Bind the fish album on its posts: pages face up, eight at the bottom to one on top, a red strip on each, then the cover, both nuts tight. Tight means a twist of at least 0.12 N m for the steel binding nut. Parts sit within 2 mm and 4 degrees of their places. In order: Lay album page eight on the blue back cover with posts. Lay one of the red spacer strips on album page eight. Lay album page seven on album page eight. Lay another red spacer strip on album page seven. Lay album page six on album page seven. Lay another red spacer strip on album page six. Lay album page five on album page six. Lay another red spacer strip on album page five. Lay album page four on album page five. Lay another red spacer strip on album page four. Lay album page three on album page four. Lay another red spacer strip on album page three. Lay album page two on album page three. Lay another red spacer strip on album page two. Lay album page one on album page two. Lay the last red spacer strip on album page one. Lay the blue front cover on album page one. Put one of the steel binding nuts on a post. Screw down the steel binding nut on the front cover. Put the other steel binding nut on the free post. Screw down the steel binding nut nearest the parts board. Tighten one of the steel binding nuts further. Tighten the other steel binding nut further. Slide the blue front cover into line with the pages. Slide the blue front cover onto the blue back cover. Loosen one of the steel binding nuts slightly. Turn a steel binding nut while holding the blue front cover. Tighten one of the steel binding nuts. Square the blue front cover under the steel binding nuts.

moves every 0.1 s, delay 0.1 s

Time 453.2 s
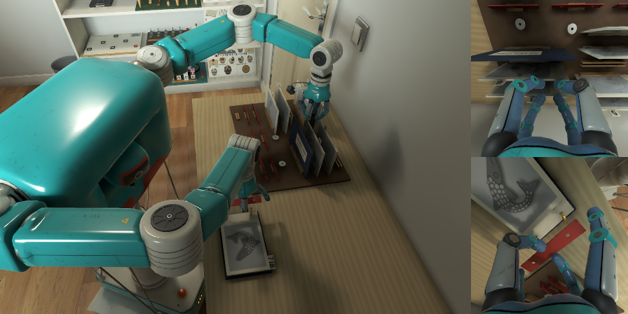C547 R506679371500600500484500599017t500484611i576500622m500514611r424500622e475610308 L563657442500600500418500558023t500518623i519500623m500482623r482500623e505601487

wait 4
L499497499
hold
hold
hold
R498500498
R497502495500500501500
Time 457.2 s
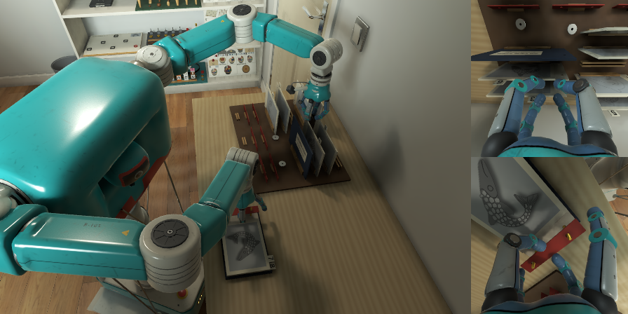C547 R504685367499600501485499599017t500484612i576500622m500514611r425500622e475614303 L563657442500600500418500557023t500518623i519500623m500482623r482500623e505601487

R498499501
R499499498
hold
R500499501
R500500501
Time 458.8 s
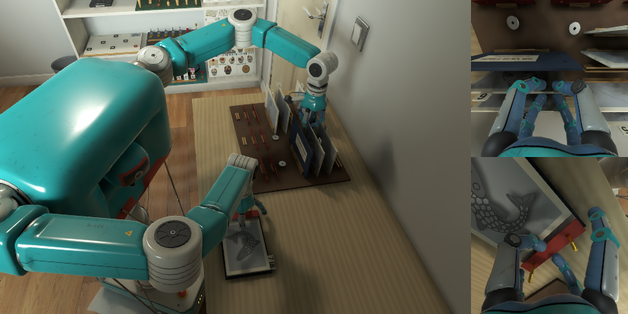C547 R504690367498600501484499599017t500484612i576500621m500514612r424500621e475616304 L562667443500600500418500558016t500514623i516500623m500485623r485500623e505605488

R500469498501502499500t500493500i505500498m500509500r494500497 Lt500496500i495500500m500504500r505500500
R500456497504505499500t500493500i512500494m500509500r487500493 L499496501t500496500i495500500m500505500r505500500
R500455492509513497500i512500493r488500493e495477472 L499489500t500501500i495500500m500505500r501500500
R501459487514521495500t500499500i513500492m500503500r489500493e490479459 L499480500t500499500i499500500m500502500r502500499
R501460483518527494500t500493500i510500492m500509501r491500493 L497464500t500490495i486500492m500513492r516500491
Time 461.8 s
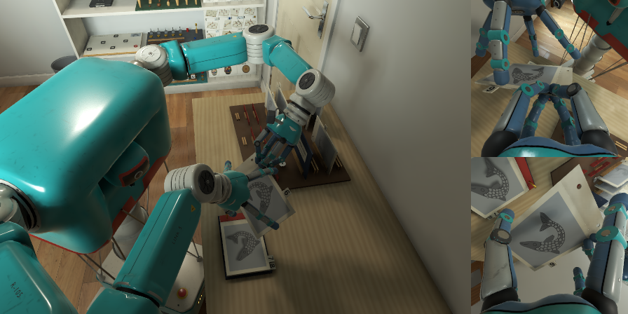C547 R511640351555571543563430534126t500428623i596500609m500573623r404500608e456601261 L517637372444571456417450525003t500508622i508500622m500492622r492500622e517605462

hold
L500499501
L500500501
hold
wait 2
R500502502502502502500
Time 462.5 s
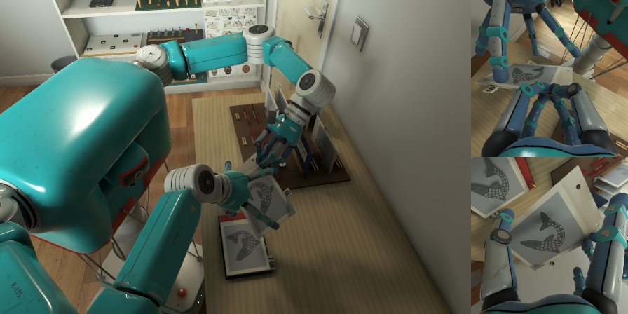C547 R511640351555571543563430534126t500428623i596500609m500573623r404500608e456601261 L517638372444571456417450525003t500508622i508500622m500492622r492500622e517605462

R500506504504505504500
R503509506504506505500
R505511507503505505500t500504500m500495500
R505510507502503503500t500505500
R504508506m500495500
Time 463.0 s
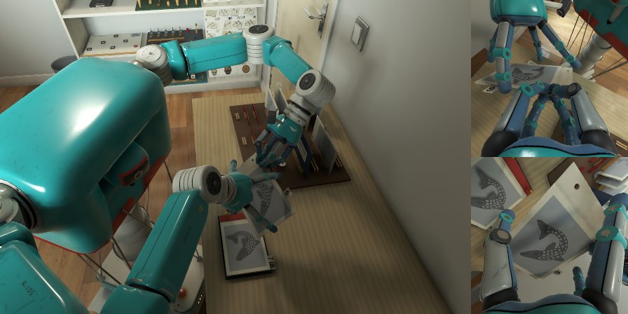C547 R513645354553573543571434525126t500430624i596500609m500570623r404500608e459605263 L517638372444571456417450525003t500508622i508500622m500492622r492500622e517605462

R503504503t500504500m500496500
Rt500503500m500495500
Rt500503500m500496500
Rt500503500m500496500
Rm500499500
Rt500503500m500501500
Rt500501500m500494501
Rt500502501i497500502m500492502r502500502
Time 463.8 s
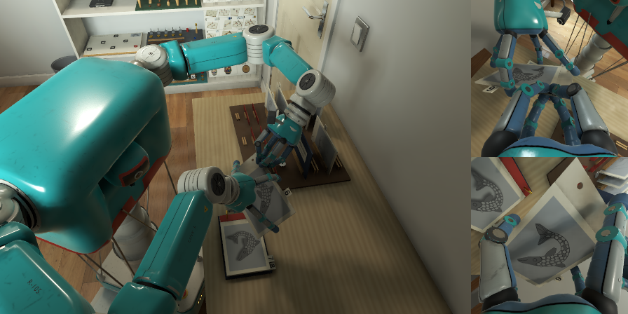C547 R514647355553573543571434524113t500437623i596500609m500564623r404500608e460607265 L517638372444571456417450525003t500508622i508500622m500492622r492500622e517605462

Rt500503501i496500504m500491501r503500503
Ri496500504r504500503 Lt500480485i469500473m500531473r531500473
Ri495500504r505500504
Ri496500503r505500504
Ri499500501 Lt500484489i475500481m500525481r525500481
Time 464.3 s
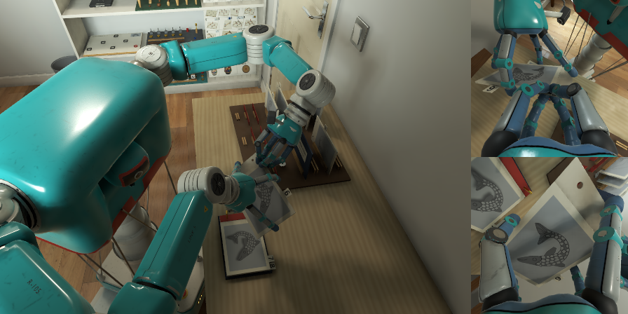C547 R514647355553573543571434524112t500437624i591500613m500562623r408500612e460607265 L517638372444571456417450525003t500508622i508500622m500492622r492500622e517605462

Rr504500503 Lt500494497i491500495m500509495r510500495
Ri502500498r505500503 Lt500501500i501500500m500499500r499500500
Lt500502500i502500500m500498500r498500500
Lt500503500i503500500m500497500r497500500
Rt500504501i497500502m500494501 Lt500503499i504500499m500496499r496500499
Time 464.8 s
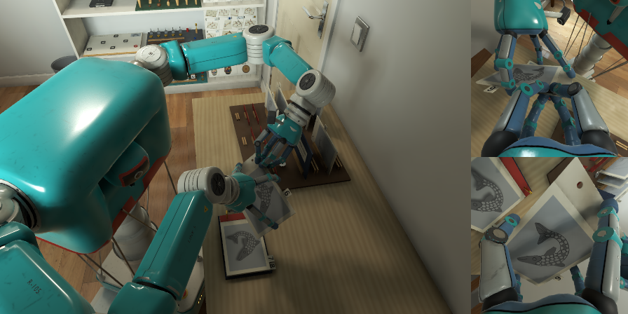C547 R514647355553573543571434524112t500436624i589500614m500561623r414500616e460607265 L517637372444571456417450525007t500510623i510500623m500490623r491500623e517605462

Ri495500503 Lt500508500i508500500m500492500r490500500
Li508500500m500492500r492500500
L499498501t500505501i505500501m500495501
Le500497501
L500498501
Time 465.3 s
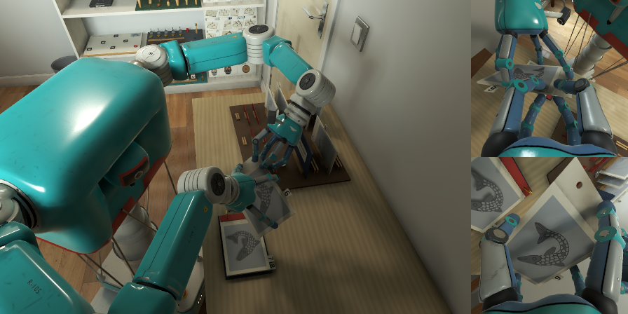C547 R514647355553573543571434524112t500436624i586500616m500561623r415500616e460607265 L517637372444571456417450525023t500518623i518500622m500482622r482500623e517605462

L503493503
L508488508
L514482515502503498500
R498499500500500501500 L518481521505506495500
R496503497498501504500 L514493523511510490500
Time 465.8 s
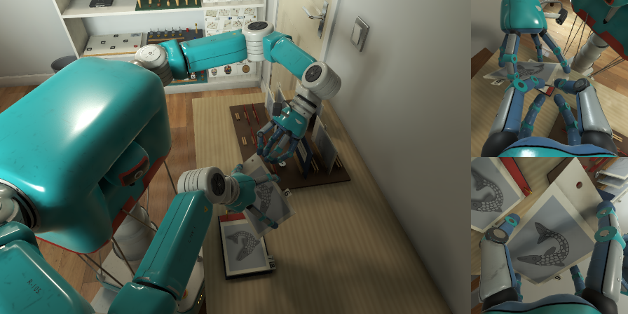C547 R514647355553573543571434524112t500436624i586500616m500561623r415500616e460607265 L521633376445572458417451525024t500519623i519500623m500481623r481500623e517602462

R494509493495503508500 L506510523516514485500t500498500i498500500m500502500r502500500
R489518488490506514500 L499522520518517483500t500495498i493500497m500507497r507500497e500486489
R485526482486508520500 L495528518519518482500t500498500i498500500m500502500r502500500e500490490
R483531479485509524500 L493532517519518482500t500495498i492500497m500508497r507500497e501494489
R482533479484510525500 L494535518519517483500t500501501i502500501m500498501r498500501e502499489
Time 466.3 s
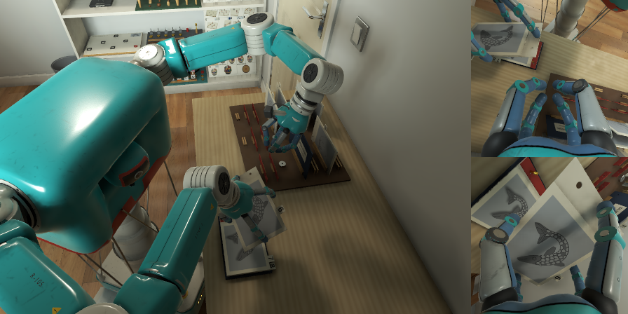C547 R510656349539588528585454525112t500436624i586500616m500561623r415500616e462605267 L525640388460592495414465536017t500516622i515500622m500485622r485500621e516595458

R483535480485509523500 L496544521519517483500r498500501e503506490
R486535483487507520500 L497552523516515485500i504500502m500496502e504514493
R490529488491505514500 L500554521511510490500r498500501e504520498
R494520494495503507500 L502550519506506494500e503522502
R497511498 L502538514503503497500e501519503
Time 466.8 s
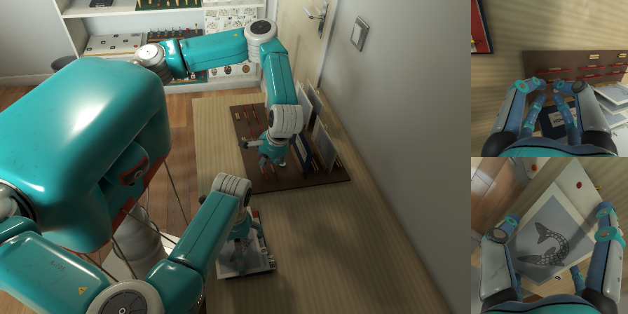C547 R501675338503600502598497517112t500436624i585500616m500561623r415500616e467608275 L524666400491595531418475551019t500516623i516500623m500484623r484500622e518600454

L502522508e501512502
R499497501500500500500 L500509504
L499502502
R500498500
hold
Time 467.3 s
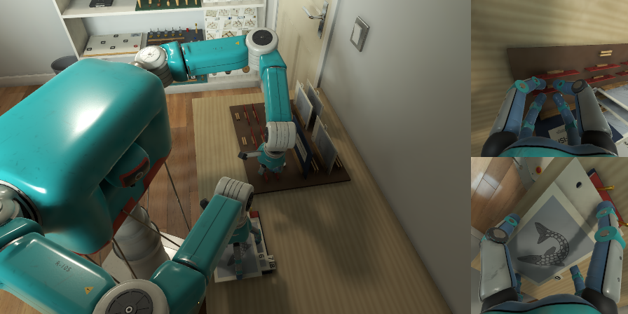C547 R500678338500600500599500516112t500436624i585500616m500561623r415500616e467611276 L525678405494594534419476553020t500516623i517500623m500483623r483500623e519606456

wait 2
L499498500
L499498499
hold
L499498500
hold
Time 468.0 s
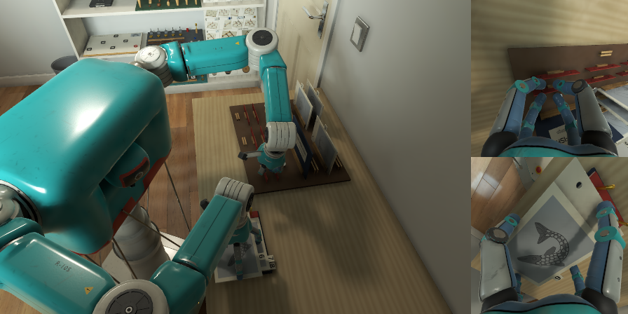C547 R501678338500600500599499516112t500436624i585500616m500561623r415500616e467611276 L525678404494594534419476553020t500516623i517500623m500483623r483500623e519606455

hold
R501499503
R504499507
R507500513499500499500
R510501517
R511502517e508501520
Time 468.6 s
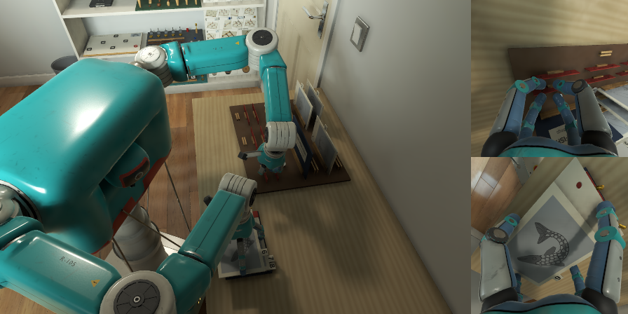C547 R503679342501600499599499516112t500436624i585500616m500561623r415500616e469611279 L525678404494594534419476553020t500516623i517500623m500483623r483500623e519606455

R510501514500500499500e506500516
R506500509e504500511
R502500504
R500499500
R498501499
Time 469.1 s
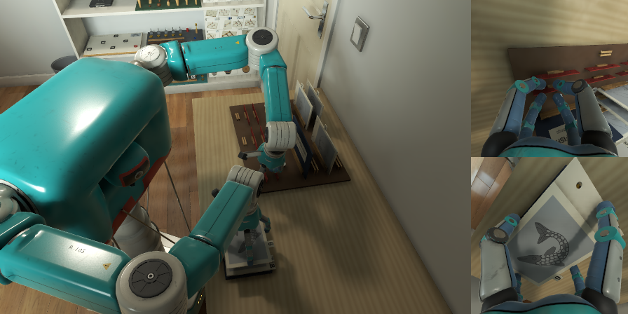C547 R507680347502600499599498516112t500436624i585500616m500561623r415500616e471612286 L525678404494594534419476553020t500516623i517500623m500483623r483500623e519606455

R498501501
R499500504
R500499501
R500499498
R500499500
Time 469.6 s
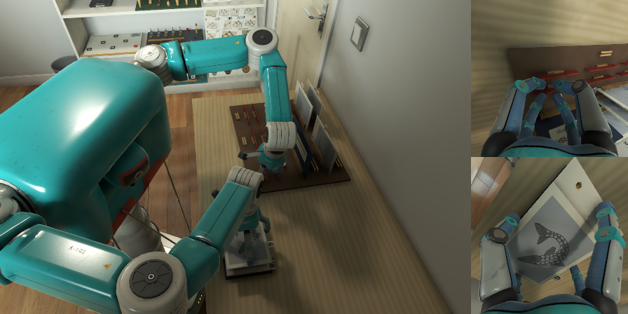C547 R507681347502600500599498516112t500436624i585500616m500561623r415500616e471612286 L525678404494594534419476553020t500516623i517500623m500483623r483500623e519606455

R499499503
R500499501
R500499498
R499500499
R498501501
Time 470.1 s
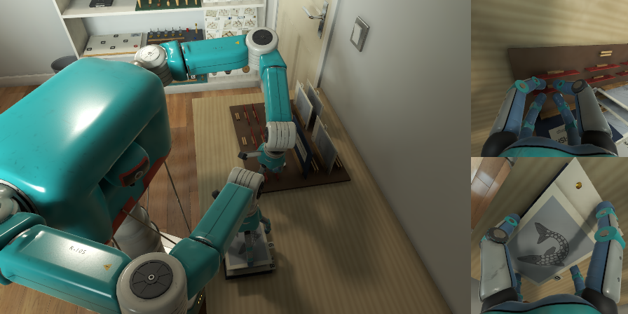C547 R507681346502600499599498516112t500436624i585500617m500561623r415500617e471612286 L525678404494594534419476553020t500516623i517500623m500483623r483500623e519606455

hold
R499499501
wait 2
R499500501
R500502500
R500503499
R500502499
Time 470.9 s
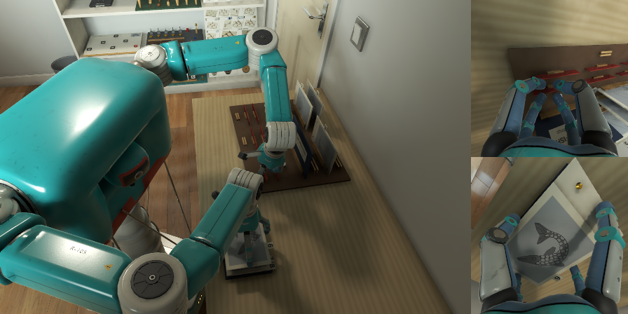C547 R507682347502600499599498516112t500436624i585500617m500561623r415500617e472613286 L525678404494594534419476553020t500516623i517500623m500483623r483500623e519606455

R500500501
R499499503
R498499501
R499499498
R499499500
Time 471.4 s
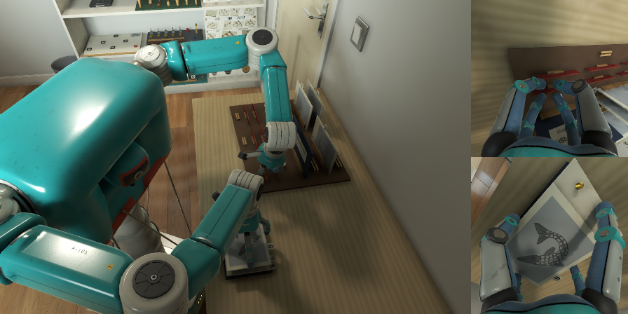C547 R507683347502600499599498516112t500436624i585500617m500561623r415500617e472614287 L525678404494594534419476553020t500516623i517500623m500483623r483500623e519606455

R498498503
R498498501
R499499498
hold
R500500501
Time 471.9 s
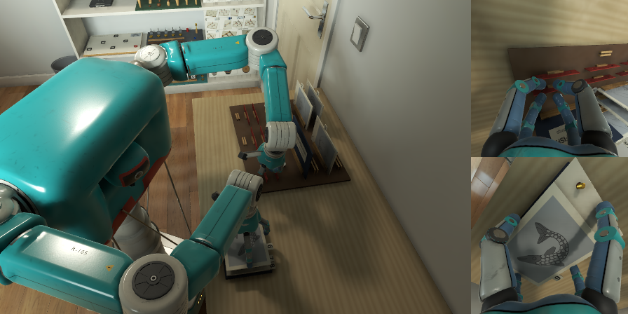C547 R507684347502600499599498516112t500436624i585500617m500561623r415500617e471614286 L525678404494594534419476553020t500516623i517500623m500483623r483500623e519606455

hold
hold
hold
R499503500t500512501i501500500m500483502r499500500 L499506499
R499509500t500522500i499500501m500468499r501500501 L499513499499500500500
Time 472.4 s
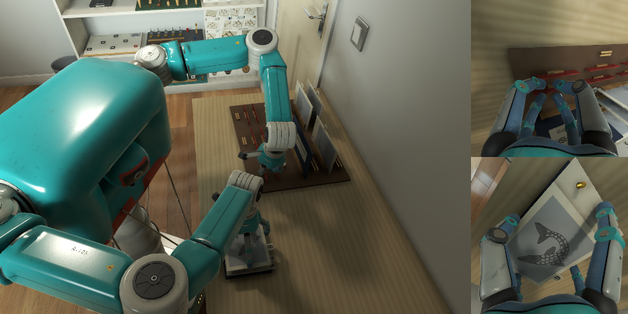C547 R507684347502600499599498516112t500436624i585500617m500561623r415500617e472614287 L525678404494594534419476553020t500516623i517500623m500483623r483500623e519606455

R499512501t500531499i496500502m500455495r504500502 L500520499
R499511501t500523500i496500502m500465498 L500522500t500496500i496500500m500504500r503500500
R499506500t500507501i499500500m500488501r501500500 L499516500i495500500m500505500r504500500
R499500500t500498500i501500500m500501500r499500499 L499509500t500495500i495500500m500505500
R499493501t500497500m500503500r499500500 Lt500495500i494500500m500505500r504500500
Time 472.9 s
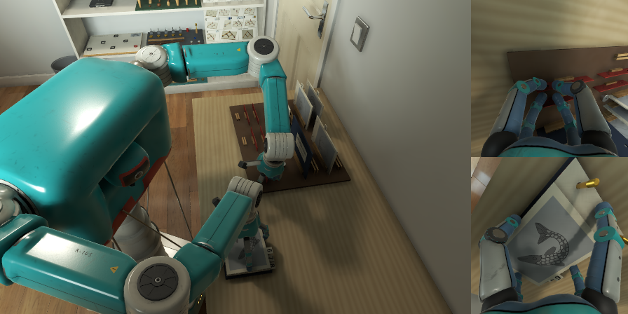C547 R507690347502600499599498516110t500438624i584500617m500561623r417500617e472618287 L525688404494594533419476553015t500514623i514500623m500486623r485500623e519612454

R500485500t500496500m500504500r500500501 Lt500495500i494500500m500505500r504500500
R500470499501497499500t500496500m500504500r499500500 Lt500495500i494500499m500506499r504500500
R499459498502493498500t500499501i511500491m500497500r489500492e497476490 Lt500495500i494500499m500506499r505500500
R499459495506484496500t500514500m500488500e493477482 L499491500t500500499i499500499m500501499r505500500
R500466492509475494500t500514500 L499483500t500495496i491500495m500509495r507500496
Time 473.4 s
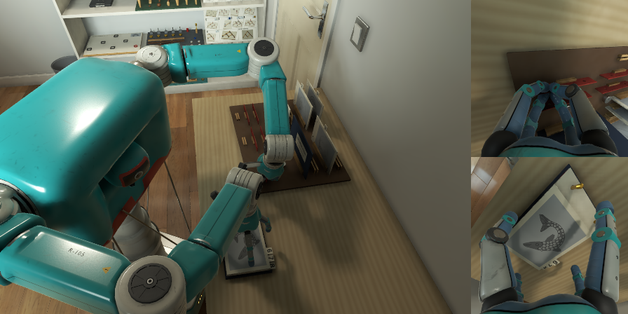C547 R507678346504600501598496521120t500432624i587500616m500565623r413500616e471611285 L525689404494594533419476553004t500508624i509500624m500491624r490500623e519612454

R500470490511469492500t500510499m500489500 L498472497t500485490i478500485m500522485r519500486
R500471490512466491500t500504499m500489500r498500498 L496462493499499500500t500477484i468500474m500532475r529500476
R500470489513465491500t500503499m500488499 L494451485497496502500t500476483i467500471m500533472r530500474
R500470489513465492500t500505499m500489496 L493445476494491504500t500478483
R501470489513465491500t500507500m500488492 L493450469491484508500e498480493
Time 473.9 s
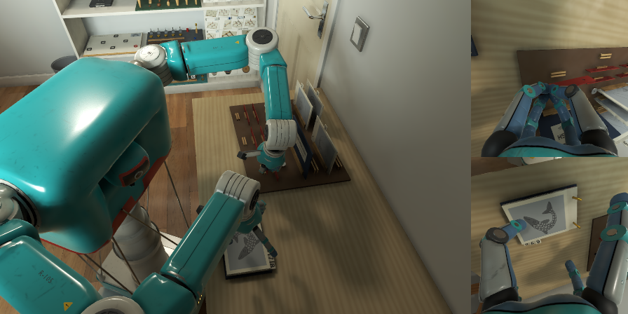C547 R508661342511596526568474568086t500447623i596500608m500547623r404500609e462608268 L524672400492595531418476551000t500505622i506500623m500493623r493500622e519604454

R501471490513464491500t500509500m500487489 L493460465487478511500t500479484
R501474493512465491500t500509498m500488492 L495475466485476511500
R501479496512467491500t500509495m500490495 L496488469485475511500
R500489501510473493500t500510492m500497498 L496496471485475512500
R499497504507481495500t500512490m500496499e504507505 L496498471484475512500
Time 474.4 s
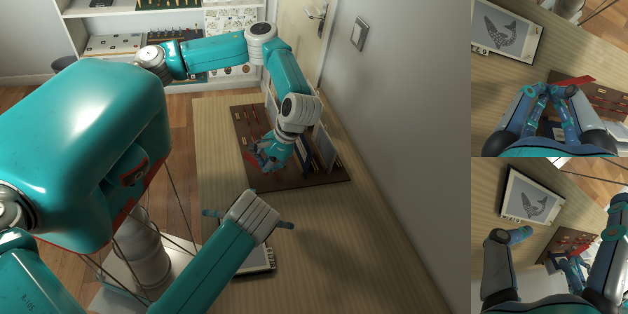C547 R508646338500585552508448585055t500460621i596500608m500528612r404500608e457613261 L520654382468595500408469522000t500505622i506500623m500493623r493500622e518600452

R499501505503490498500t500511493m500498500 L496498472484474511500
Rt500508496 L496498472485475511500
Rt500499502i499500501m500494497r501500501 L495498471484475512500
R499499500t500493503i500500501m500499500r500500501 L495498470484475512500
Rt500499499 L495498471485475511500
